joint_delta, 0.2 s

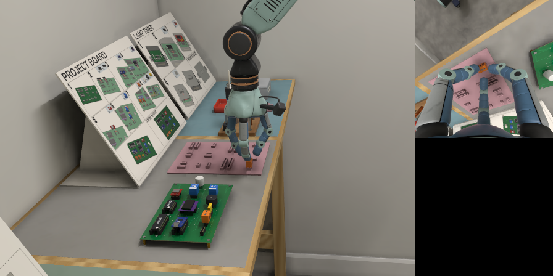R joints 6 20 109 2 42 -29, 440 -45 898, 0 0 -100, 92 38 0, 21, tips 0 -19 146, 16 9 146, -16 9 146. Torso joints 230. Camera 397 1049 1354, 11 -93 -36, -99 -9 -8

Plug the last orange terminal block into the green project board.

R501502501498498501500t500500500i500500500m500500500
